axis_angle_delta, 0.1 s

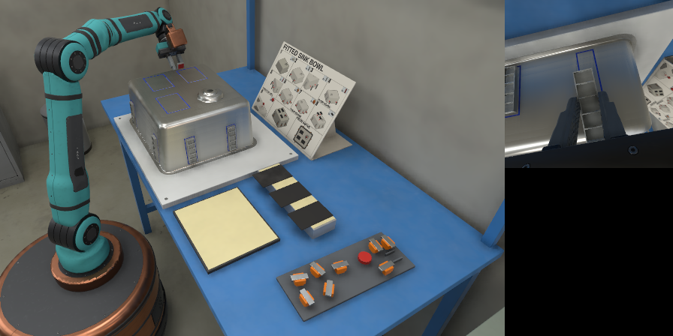R 688 159 132, -16 -70 -70, 97 -23 0, 25. Base. Camera -126 -1105 794, 55 56 -63, 71 -70 0

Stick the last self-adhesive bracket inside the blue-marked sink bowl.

position: 0.2 -0.5 -5.2; rotation: -0.96 0.26 -0.11 9.3; gripper: 0.0
base: 0.0 0.0 0.0
